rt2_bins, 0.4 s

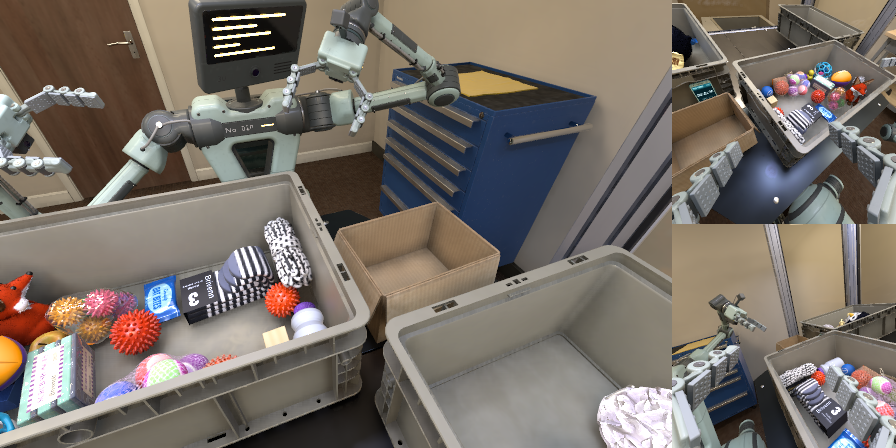R 416 -261 321, 35 93 -7, 84 -34 -43, 116. L 440 102 296, 55 -53 -64, -45 -84 31, 116. Camera 963 -54 490, -74 26 -62, 34 94 -1

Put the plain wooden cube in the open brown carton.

0 128 128 128 128 128 128 0 177 76 112 155 143 163 31
